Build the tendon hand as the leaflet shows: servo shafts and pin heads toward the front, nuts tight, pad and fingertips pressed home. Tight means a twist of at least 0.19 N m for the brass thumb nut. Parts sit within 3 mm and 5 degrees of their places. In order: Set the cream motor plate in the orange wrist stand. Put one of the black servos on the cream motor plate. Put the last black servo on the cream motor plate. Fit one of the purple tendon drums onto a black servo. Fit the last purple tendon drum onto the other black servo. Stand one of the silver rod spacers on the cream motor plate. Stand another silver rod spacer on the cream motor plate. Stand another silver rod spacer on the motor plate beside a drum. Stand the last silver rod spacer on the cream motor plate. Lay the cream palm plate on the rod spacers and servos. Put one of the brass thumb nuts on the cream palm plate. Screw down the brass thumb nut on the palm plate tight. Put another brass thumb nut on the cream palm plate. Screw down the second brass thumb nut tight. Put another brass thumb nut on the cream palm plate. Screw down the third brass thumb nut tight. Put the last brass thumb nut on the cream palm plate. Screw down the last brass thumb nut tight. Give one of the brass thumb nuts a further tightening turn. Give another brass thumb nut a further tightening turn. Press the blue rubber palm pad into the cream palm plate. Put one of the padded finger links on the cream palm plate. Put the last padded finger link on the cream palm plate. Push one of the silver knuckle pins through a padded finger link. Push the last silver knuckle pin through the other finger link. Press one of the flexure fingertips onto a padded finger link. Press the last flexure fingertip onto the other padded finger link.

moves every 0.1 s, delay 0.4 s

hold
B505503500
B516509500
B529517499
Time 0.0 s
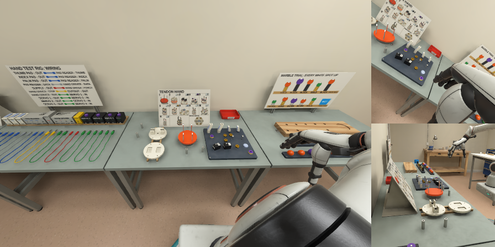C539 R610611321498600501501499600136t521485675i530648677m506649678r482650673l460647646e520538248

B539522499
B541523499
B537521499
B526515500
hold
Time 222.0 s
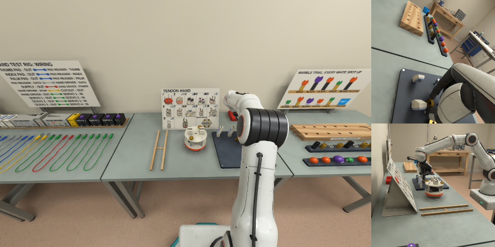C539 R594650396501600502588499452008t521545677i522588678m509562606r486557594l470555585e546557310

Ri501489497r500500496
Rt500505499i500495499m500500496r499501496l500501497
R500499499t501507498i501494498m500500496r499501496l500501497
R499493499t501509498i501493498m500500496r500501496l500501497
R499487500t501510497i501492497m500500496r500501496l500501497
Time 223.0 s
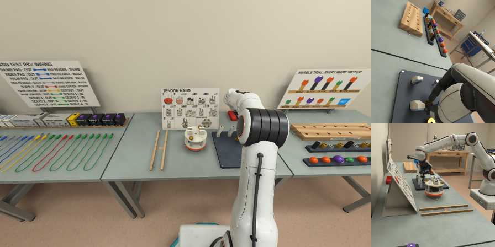C539 R594646396502600502588499452000t521552675i523579676m509562592r486558582l470558574e545556309

hold
hold
R499505500
R499512500
R499514499
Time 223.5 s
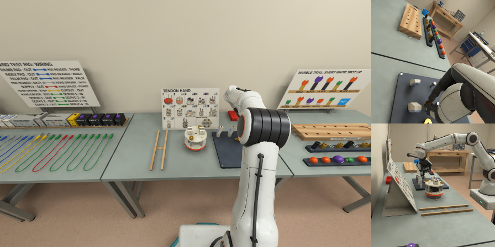C539 R594643396501600502588499452000t521552675i523579676m509564589r486560580l469559572e545556309

R499511498
R499507498
Rt502509497i501493498
Rt501503499i501498499
Rt500499500i500501500
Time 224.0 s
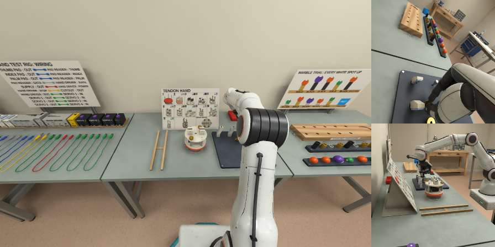C539 R593648396501600501588499452000t521552676i523579676m509564589r486561580l469559572e545557310

Rt500498500i500501500
Rt500498500i499502500
Rt500497500i499502500
Rt500492500i499507500m500499502r500499502l500499502
Rt501487501i499512501m500501505r500498506
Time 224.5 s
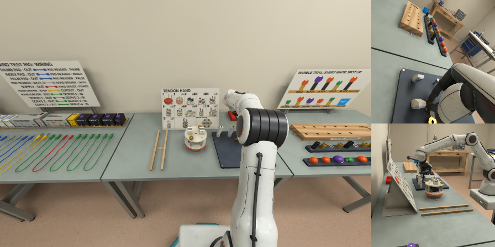C539 R593649396502600502588499452000t521552675i523580676m509564589r486561580l469559572e545557310

Rt501487501m500500507r500498505l501497507
Rt500494501i499506501m500496508r500498509l501499504
Rt499500500m499498509l502497505
Rt500502500r500499506l501498504
Ri500501500m499502505l501498504
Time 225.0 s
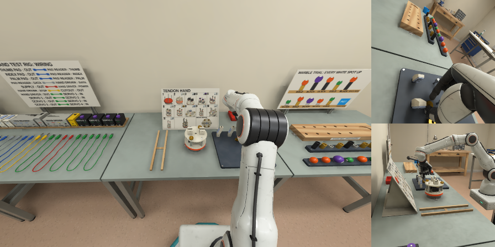C539 R593650396501600502588499452015t521541676i522590677m509564593r486559584l469558574e545557310

Rm500500503r500500502
Rl500501502
Rt500502500i499498500r500500501l500501502
R500500499i500498500
R499501498t501507499i501494499m500500497r500501498l500501498
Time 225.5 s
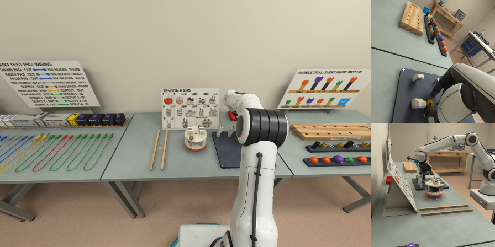C539 R593650396501600502588499452018t521539676i522595678m509562604r486557592l470554582e545557310

R499503498t500501500i500499500m500500501r499500500l500500501
R499504498t500504499i500495499m500500499r500500499l500500499
Rt499497501i499501501m500501502r500500501l501500502
Rr500500501
Ri499503501
R500500499t500505500i500496500
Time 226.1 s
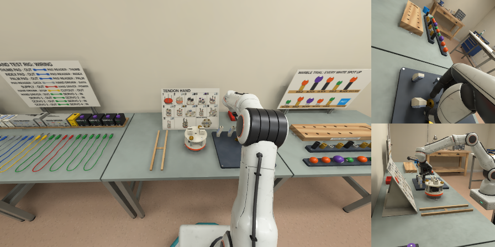C539 R593651396502600502588499452012t522543676i522592678m509561604r486557593l469555584e545557310

Rt500506500i500495500
Rt500506500i500494500
Rt500502500i501494500
Rt501505498i501494498r500500499l500500499
Rt501510497i502490497m500500496r500500496l500500496
Rt501515495i502487495l501500496
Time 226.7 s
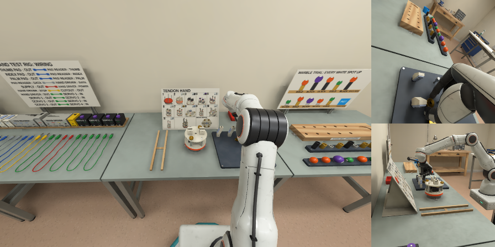C539 R593651396502600502588499452010t521545677i522589678m509562605r486557594l470556585e545557310

Rt501514496m500500495r500500496l501501496
Rt501514496i502486496m500500496r500500496l501501496
Rm500500496r500500496
Rm500500496r500501496l500501497
Rm500500496r500501496l500501497
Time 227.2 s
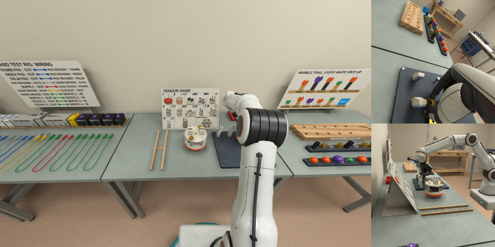C539 R593651396502600501588499452007t522547676i522587678m509563602r486557590l470556581e545557310

Rm500500496r500501496l500501497
R500497499m500500496r500501496l500501497
R500491499m500500496l500501497
R500485499m500501496r499502498l500501498
R500482499
